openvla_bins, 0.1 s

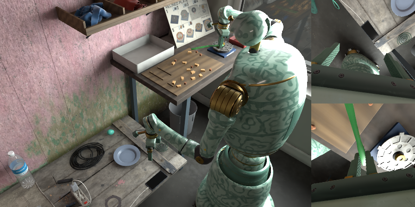R 415 -377 1675, 1 75 66, -10 -65 75, 13. L -18 250 1409, 1 75 66, 16 -65 74, 110. Base. Camera 1746, 0 -75 -66

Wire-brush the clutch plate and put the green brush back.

121 134 121 129 147 144 0 128 128 128 128 128 128 255 128 128 128
